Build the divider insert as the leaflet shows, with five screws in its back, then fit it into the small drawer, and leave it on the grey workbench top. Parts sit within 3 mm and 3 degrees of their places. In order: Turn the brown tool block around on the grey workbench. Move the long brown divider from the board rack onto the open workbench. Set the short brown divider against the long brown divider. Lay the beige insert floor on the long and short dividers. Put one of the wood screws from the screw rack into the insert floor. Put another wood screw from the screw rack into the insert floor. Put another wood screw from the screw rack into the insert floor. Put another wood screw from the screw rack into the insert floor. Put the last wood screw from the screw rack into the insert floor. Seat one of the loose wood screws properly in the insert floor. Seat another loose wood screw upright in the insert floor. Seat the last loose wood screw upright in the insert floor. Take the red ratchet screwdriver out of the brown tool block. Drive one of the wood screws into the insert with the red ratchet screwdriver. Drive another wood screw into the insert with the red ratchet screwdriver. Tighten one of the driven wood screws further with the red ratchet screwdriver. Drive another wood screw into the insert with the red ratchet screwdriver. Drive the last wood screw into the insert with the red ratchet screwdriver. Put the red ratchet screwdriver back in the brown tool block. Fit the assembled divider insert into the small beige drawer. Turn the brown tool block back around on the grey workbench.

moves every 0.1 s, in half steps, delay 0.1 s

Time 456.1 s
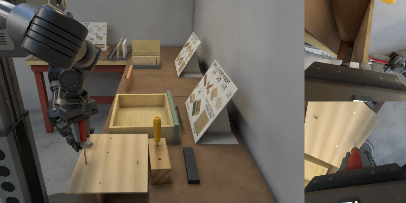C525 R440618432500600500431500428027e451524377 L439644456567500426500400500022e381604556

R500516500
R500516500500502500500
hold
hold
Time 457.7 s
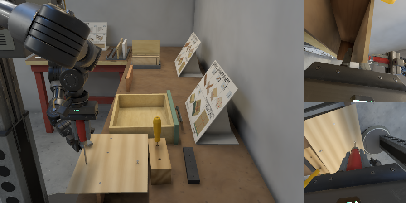C525 R440618432500600499400500500027e452524378 L439644456567500426500400500022e381604556

R502518500502544500500
R502518500502556500500
R502518498502556502500
R502518498504538499500e491508493
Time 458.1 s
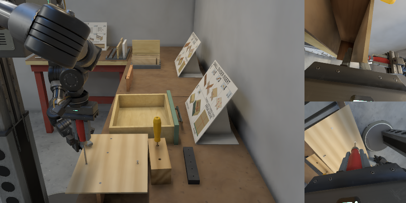C525 R440618432501600499402501522027e452524379 L439644456567500426500400500022e381604556

hold
R500518500502506500500
hold
hold
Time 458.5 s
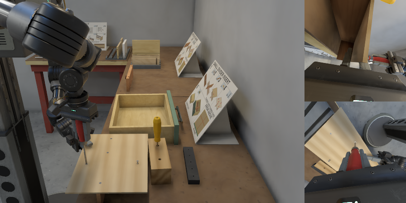C525 R440618432501600500407501537027e452523378 L439644456567500426500400500022e381604556

hold
R500518500502520502500
R500518498502540502500
R500518498502552502500
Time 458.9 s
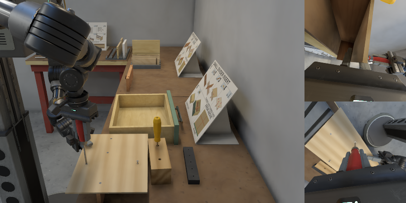C525 R440618432501600499409501541027e453523379 L439644456567500426500400500022e381604556

R500518498502550500500
R500518498502534500500
hold
hold
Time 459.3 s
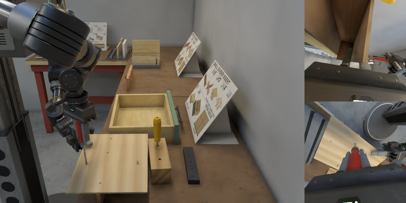C525 R440618432501600499424501565027e452523378 L439644456567500426500400500022e381604556

hold
R502518500502522502500
R504518499502536502500
R504518499502532502500
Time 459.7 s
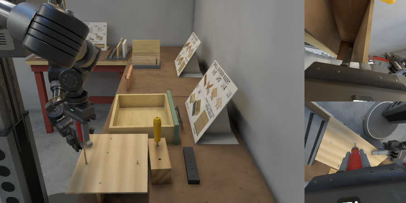C525 R440618432501600500427501569027e452523378 L439644456567500426500400500022e381604556

hold
hold
hold
R502476498502458500500
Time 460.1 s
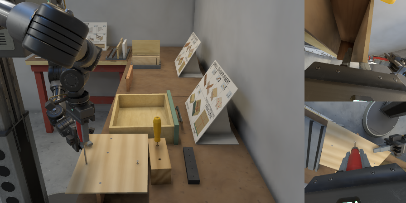C525 R440618432500600500436500577027e452523378 L439644456567500426500400500022e381604556

R502442498502410500500e501452494
R504444499502380500500e501452496
R506474501500376500500e500478502
R516496502498374500500e500500502
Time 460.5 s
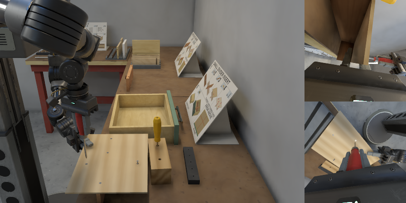C525 R441610431500600501407500537027e452517377 L439644455567500426500400500022e381604556

R530502500500372500500e497498496
R540502500500374500500
R547502502500374498500
R553500503500374498500
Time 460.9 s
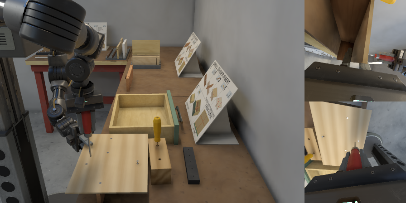C525 R446610432499600501411499454027e452516376 L439644455567500426500400500022e381604556

R557500502500374498500e505492505
R563498501500374500500e507488509
R565498501500374500500e510488513
R566498499500374500500e512486514 Le494502501
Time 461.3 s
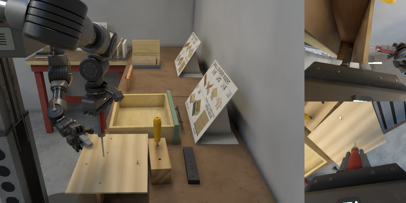C525 R457610432499600500478500403027e453515378 L439644455567500426500400500022e381604556

R564500497500374500500e510484513
R564498495500374500500e510484517
R564496499502374498500e513482518
R561496500500374498500
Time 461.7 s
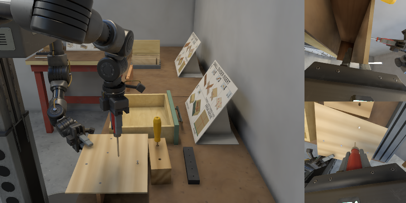C525 R470610432499600499560500420027e455512381 L439644455567500426500400500022e381604556

R555496500500374498500
R545498502500372500500
R539498503500372500500
R527498502500374500500e513476522
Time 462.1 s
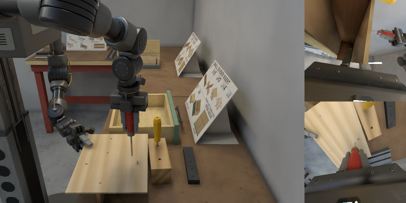C525 R481609432500600499600500494027e458509385 L439644455567500426500400500022e381604556

R518498501500382500500 Le500498498
R508500501500422500500
hold
R500498500500494500500
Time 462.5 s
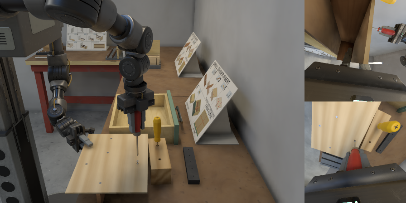C525 R485609432500600500577500564027e460505388 L439644455567500426500400500022e381604556

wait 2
R498500500500500500500
hold
R500508500500486500500
R500524498500464500500
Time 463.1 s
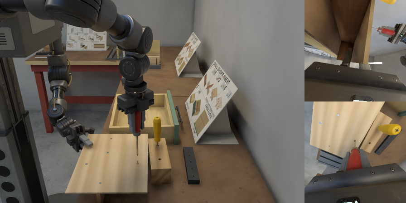C525 R485609432500600500575500566027e460505388 L439644455567500426500400500022e381604556

R500532498500458500500
R500528498500474500500
R500516500500518500500
R498508500500574500500
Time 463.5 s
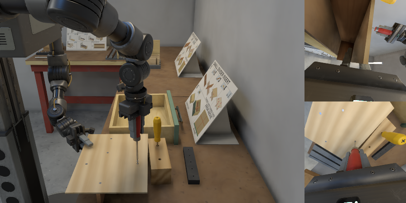C525 R485614432500600500560500580027e461508389 L439644455567500426500400500022e381604556

R498506498500612498500
R497506496500628500500
R498506498500630500500e492522489
R496506501500634500500
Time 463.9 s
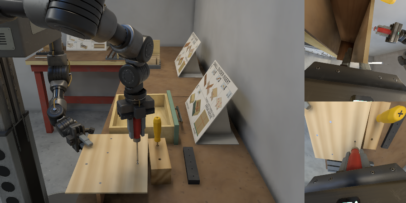C525 R485615431500600499595500530027e460512387 L439644456567500426500400500022e381604556

R496506501500632500500
R496506501500632500500
R496506501500632500500e495518495
R498508500500630500500
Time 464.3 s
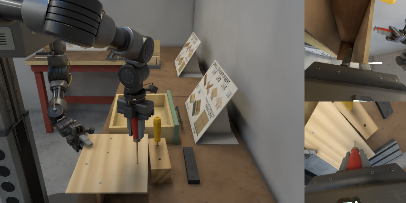C525 R485615432500600500582500443027e458516386 L439644456567500426500400500022e381604556

R498508500500630502500
R498508500500632502500
R498506500500632502500
R498506500500632500500
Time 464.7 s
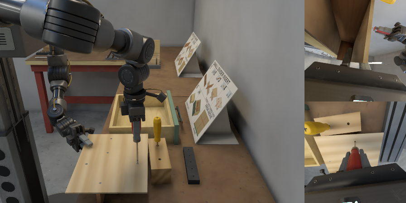C525 R485615432500600500508500400027e457520385 L439644456567500426500400500022e381604556

R498506500500632500500e495514497
R498506500500630502500e503498504
R500508500500632502500
R500508500500632502500e500508502
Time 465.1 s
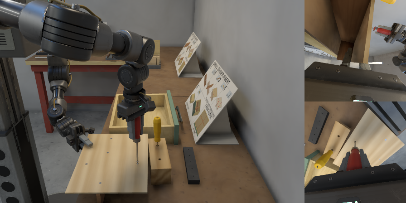C525 R485615432501600500427501431027e457522384 L439644456567500426500400500022e381604556

R500508498500632502500e500502500
R502508498500634502500e500500500
R502508498500630502500e498510500
R500508498500630502500e500500500
